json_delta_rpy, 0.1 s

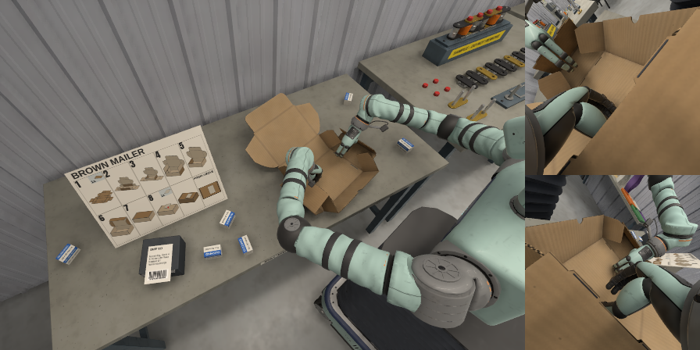R 503 -121 75, 8 0 -100, -4 100 0, 25, tips 13 21 105, 18 58 105, 4 58 106. L 512 47 18, -1 16 -99, 8 98 16, 26, tips 13 -20 105, 18 -59 105, 4 -58 105. Base. Camera 206 541 896, 43 -36 -83, -66 -75 -2

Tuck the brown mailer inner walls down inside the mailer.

{"right": {"position": {"x": 0.4, "y": -9.9, "z": -0.6}}, "left": {"position": {"x": -0.3, "y": -0.7, "z": 0.4}, "rotation": {"roll": 2.4, "pitch": 0.1, "yaw": 0.0}}}
